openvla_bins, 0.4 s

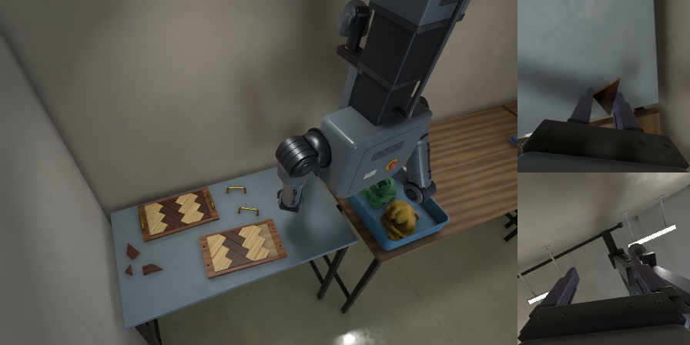R 414 -341 1317, -16 -71 -69, -82 48 -30, 94. L 230 -9 1688, -4 66 75, 9 -75 66, 38. Camera 1305, 4 -66 -75

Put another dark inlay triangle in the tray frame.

128 128 128 128 128 128 255 115 141 113 129 95 91 90
